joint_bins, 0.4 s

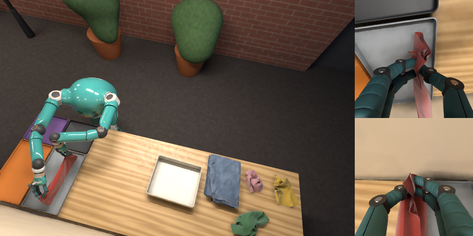R joints 120 34 -65 39 -123 58 -46, 860 -120 1006, 77 2 -63, -7 -99 -11, 0, tips 0 -11 147, 12 7 147, -12 5 148. L joints 124 30 -63 79 -96 100 144, 550 -63 964, 21 -4 -98, 36 93 4, 0, tips 0 15 145, 12 -4 146, -12 -1 146. Torso joints 364. Base. Camera 1011 742 2483, -48 3 -87, -3 100 5

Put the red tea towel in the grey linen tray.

127 108 127 98 128 114 120 0 128 128 128 128 128 128 128 128 128 121 128 125 122 128 124 121 0 128 128 128 128 128 128 128 128 128 128 128 128 128
